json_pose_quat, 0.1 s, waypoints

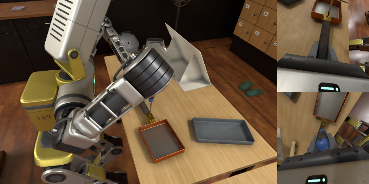R 345 11 215, 1 0 -100, -74 -68 0, 33. L 320 133 35, 16 -80 -57, -98 -20 0, 29. Base. Camera 177 -550 732, 14 73 -67, 98 -18 1
{"right": {"position": [0.345, 0.011, 0.215], "rotation": [0.001, 0.916, -0.402, 0.004], "gripper": 0.033}, "left": {"position": [0.320, 0.133, 0.035], "rotation": [0.293, 0.685, -0.562, 0.358], "gripper": 0.029}, "base": [0.000, 0.000, 0.000]}

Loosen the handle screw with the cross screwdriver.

{"right": {"position": [0.345, 0.011, 0.213], "rotation": [0.002, 0.918, -0.397, 0.003], "gripper": 0.001}, "left": {"position": [0.320, 0.132, 0.035], "rotation": [0.295, 0.682, -0.567, 0.356], "gripper": 0.000}, "base": [0.001, 0.000, -0.001]}
